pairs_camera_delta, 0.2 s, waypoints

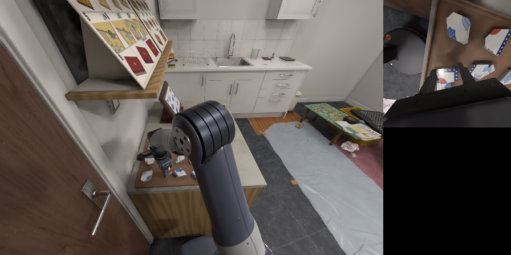R -139 217 705, -1 78 63, -58 -52 63, 53. Base. Camera 1492, 0 -77 -63

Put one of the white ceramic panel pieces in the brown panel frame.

position x=+26 y=-14 z=+3 rotation rx=+0.0 ry=+6.2 rz=+5.0 grip=-11 | base forward=+0 left=+0 turn_left=+0.0
